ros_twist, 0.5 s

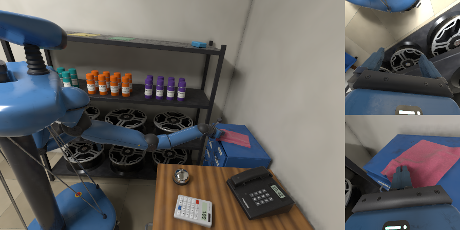R 856 -551 909, 90 -20 -39, -21 -98 0, 4. L 302 212 609, 14 0 -99, 0 100 0, 94. Camera -105 -918 1513, 67 58 -47, 69 -72 9

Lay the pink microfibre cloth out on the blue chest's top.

right_twist: {linear: {x: -0.025, y: 0.004, z: 0.002}, angular: {x: 0.01, y: -0.01, z: 0.14}}
right_gripper: {position: 0.007}
left_twist: {linear: {x: 0.000, y: 0.000, z: 0.000}, angular: {x: 0.00, y: 0.00, z: 0.00}}
left_gripper: {position: 0.094}
